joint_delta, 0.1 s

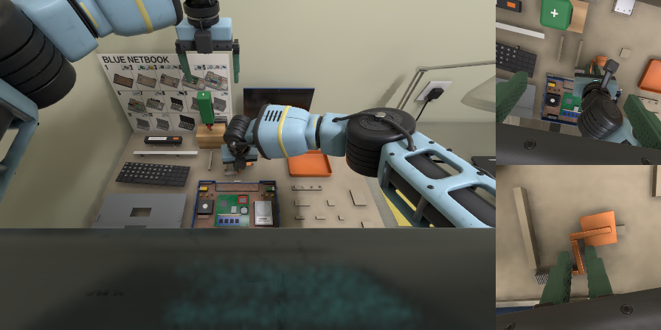R joints 88 1 -107 65 -104 64 -117, 513 29 840, 16 3 -99, 12 -99 -1, 17. L joints 111 11 -89 56 -83 98 -134, 579 90 1144, 0 0 -100, 0 -100 0, 110. Torso joints 503. Base. Head 0 54. Camera 106 0 1417, 58 0 -81, 0 -100 0

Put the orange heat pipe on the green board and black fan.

R500500500500500500500483 B500500500 E500500
